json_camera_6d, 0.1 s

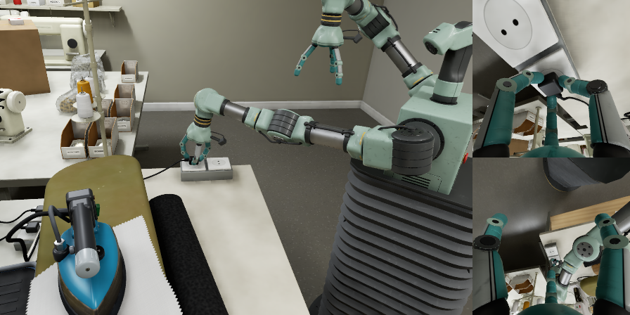R 279 -270 1164, -4 88 47, -58 36 -73, 142, tips 0 -82 147, 71 41 147, -71 41 147. L -156 4 1325, -25 82 52, 15 56 -81, 32, tips 0 21 145, 23 -9 145, -23 -12 145. Camera 703, 5 -88 -47
{"right": {"position": [0.279, -0.270, 1.164], "rotation": [0.810, 0.304, -0.501, -0.585, 0.360, -0.727], "gripper": 0.142, "thumb": [0.000, -0.082, 0.147], "index": [0.071, 0.041, 0.147], "middle": [-0.071, 0.041, 0.147]}, "left": {"position": [-0.156, 0.004, 1.325], "rotation": [0.958, 0.124, 0.257, 0.145, 0.564, -0.813], "gripper": 0.032, "thumb": [0.000, 0.021, 0.145], "index": [0.023, -0.009, 0.145], "middle": [-0.023, -0.012, 0.145]}}

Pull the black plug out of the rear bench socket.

{"right": {"position": [0.280, -0.270, 1.163], "rotation": [0.810, 0.307, -0.501, -0.585, 0.359, -0.727], "gripper": 0.142, "thumb": [0.000, -0.082, 0.147], "index": [0.071, 0.041, 0.147], "middle": [-0.071, 0.041, 0.147]}, "left": {"position": [-0.157, -0.010, 1.319], "rotation": [0.955, 0.133, 0.263, 0.145, 0.567, -0.811], "gripper": 0.017, "thumb": [0.000, -0.009, 0.126], "index": [-0.017, 0.010, 0.115], "middle": [0.014, 0.007, 0.118]}}
